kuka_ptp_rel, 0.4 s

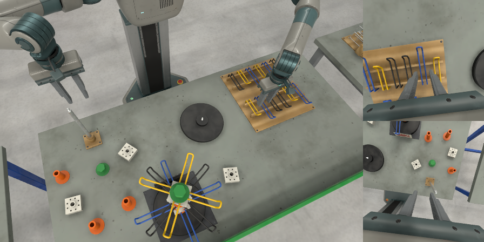R joints 107 74 -87 124 -75 103 -127, 441 -401 304, 0 1 -100, 0 -100 -1, 42. L joints 81 52 -95 101 -98 79 50, 594 323 51, 0 0 -100, 0 -100 0, 38. Torso joints 724. Base. Camera 975 -267 944, -43 20 -88, 40 92 1

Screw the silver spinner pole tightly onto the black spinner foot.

R: PTP_REL {A1 -1.13, A2 3.51, A3 -0.87, A4 -2.32, A5 -2.52, A6 -0.28, A7 -6.20}
L: PTP_REL {A1 0.07, A2 -0.01, A3 0.02, A4 -0.02, A5 0.08, A6 0.07, A7 -0.03}
SET_torso({t1 -0.9})
